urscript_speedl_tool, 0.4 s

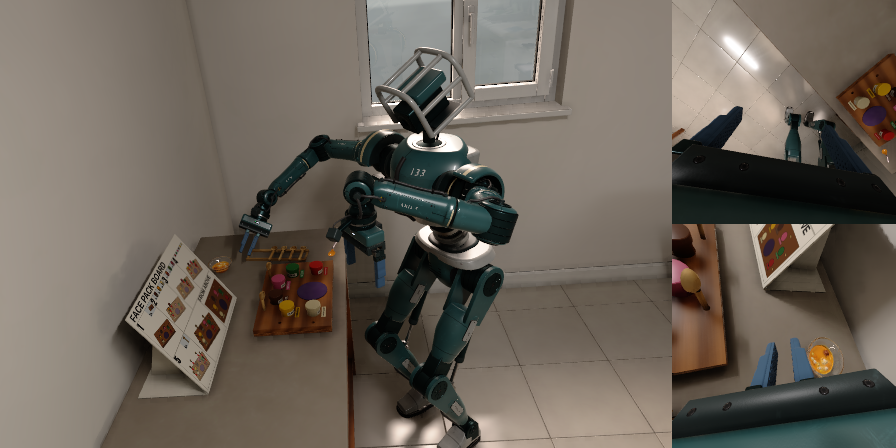R -405 930 1574, -40 68 -62, -88 -47 6, 20. L 8 666 1000, 0 100 0, -51 0 86, 110. Base. Camera 1017, -4 47 88, 100 9 0

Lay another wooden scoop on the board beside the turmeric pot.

speedl(in_tool([-0.131, -0.121, -0.107, 0.49, 0.28, 0.69]), a=5) # right
rq_move(210) # right
speedl(in_tool([0.000, 0.000, 0.000, 0.00, 0.00, 0.00]), a=5) # left
rq_move(0) # left
set_base([0.000, 0.000, 0.000])
